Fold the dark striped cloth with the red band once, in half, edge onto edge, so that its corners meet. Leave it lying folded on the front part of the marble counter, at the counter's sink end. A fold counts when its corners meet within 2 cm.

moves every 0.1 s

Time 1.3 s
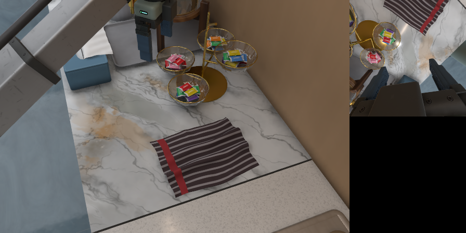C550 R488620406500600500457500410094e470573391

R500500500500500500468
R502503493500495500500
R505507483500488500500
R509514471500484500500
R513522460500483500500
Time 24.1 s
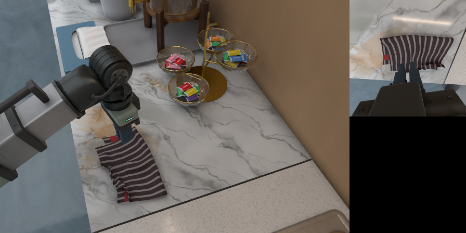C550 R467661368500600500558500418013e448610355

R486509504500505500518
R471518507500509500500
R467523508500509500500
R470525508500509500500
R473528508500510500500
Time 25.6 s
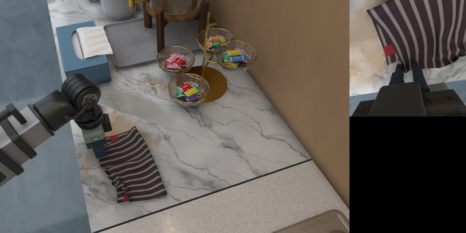C550 R447685374500600499534499406019e428631358

hold
hold
hold
R500501500501500500497
hold
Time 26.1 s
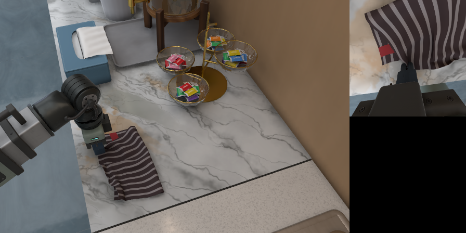C550 R447685374500600500534500406003e428631358

hold
hold
hold
R500501500500500500509
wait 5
R503494505500503501500
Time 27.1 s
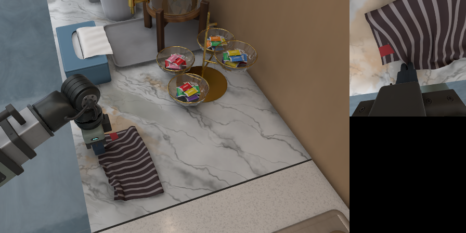C550 R447685374501600500534500406003e428631357

R506488510500506501500
R507494513500508500500
R507504513500508500527
R504506509
R501502503500501500500
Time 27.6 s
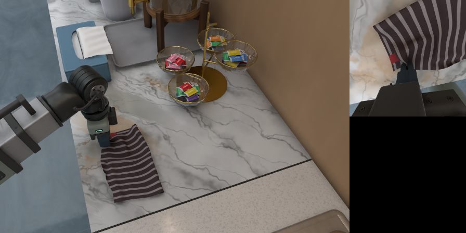C550 R450683380500600500522500403003e432630363

R500500500
hold
hold
hold
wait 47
R500499500
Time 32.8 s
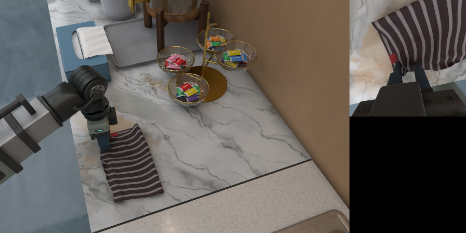C550 R450683380500600500522500403030e432630363

R500493500
R500485500
R500478500
R501474499
R505468495500497500500
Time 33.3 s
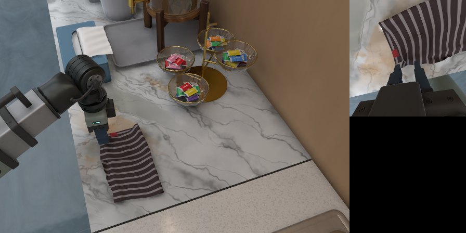C550 R450674380500600500522500403030e432622363

R509465490500494500500
R516469482500493500500
R522476475500492500500
R526483471500492500500
R526489472499493500500
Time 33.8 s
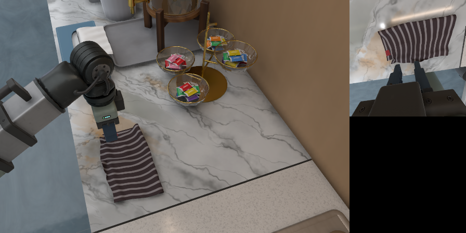C550 R458660371500600501534501406030e441609354

R522494476499493500500
R516497482500493500500
R508498491
R503499497
R500500500499500499500
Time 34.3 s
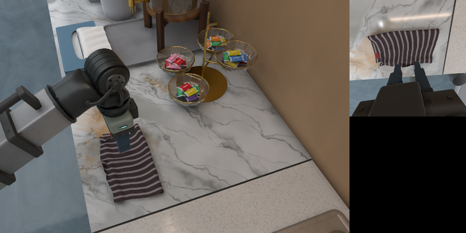C550 R467657361499600500543501410030e447607348

hold
hold
R500492500500500500540
R500485500500500500540
R500482500500500500540
